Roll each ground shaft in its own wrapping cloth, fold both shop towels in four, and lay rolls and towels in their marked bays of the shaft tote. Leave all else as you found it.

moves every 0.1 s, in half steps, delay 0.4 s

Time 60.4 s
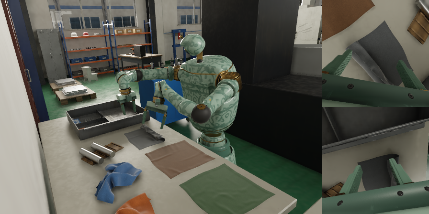C519 R442613561506600503584493553061e450566630 L479619521468591473408478533100e541589481

R499498503497500503500 L491500514482520514500
R499498503 L491502514478520510500
L489502517475518507500
L488502518472518506500
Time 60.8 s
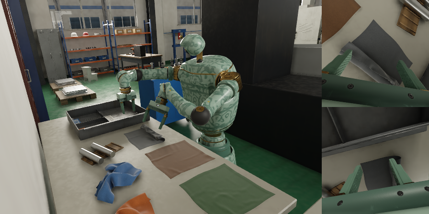C519 R441612563502600501584498554061e450566634 L478619524455583468418476551100e541593483

R501500502 L486502518472516506500
L488506518475516507500
L488508520475518507500
L489510517474518506500
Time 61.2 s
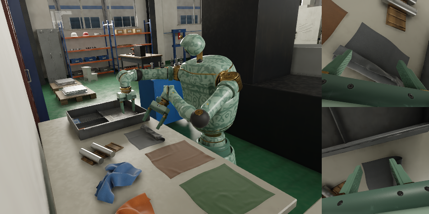C519 R440612563501600499584500554061e450566635 L476620528444574463428479566100e540597486

L490512512475516507500
L492514507477514507500
L497516503481512507500
L499520503490506506500e508518503
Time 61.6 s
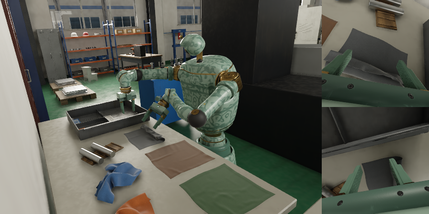C519 R440612563501600499584500554061e450566635 L473621531436563457438489577100e537599489

L501522502494502507500e510524505
L503516501
hold
hold
